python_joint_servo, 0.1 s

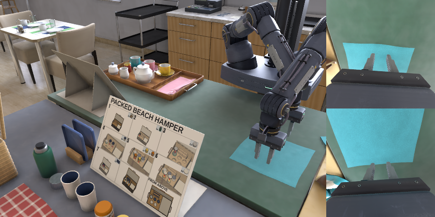R joints -47 78 1 68 -18 51 63, 401 219 52, -1 0 -100, -2 -100 0, 34. L joints 4 63 2 65 -27 54 12, 609 215 52, 0 0 -100, -2 -100 0, 34. Torso joints 575. Base. Camera 1400 420 711, -65 -56 -51, -64 77 -3
right.servo_j([-0.828, 1.364, 0.016, 1.182, -0.321, 0.889, 1.091])
right.gripper.move(0.034)
left.servo_j([0.066, 1.105, 0.031, 1.134, -0.472, 0.939, 0.217])
left.gripper.move(0.034)
torso.move(0.575)
base.move(0.000, 0.000, 0.000)

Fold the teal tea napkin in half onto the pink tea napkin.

right.servo_j([-0.827, 1.362, 0.016, 1.185, -0.321, 0.886, 1.091])
left.servo_j([0.064, 1.104, 0.030, 1.136, -0.473, 0.938, 0.219])
base.move(0.003, 0.006, 0.000)
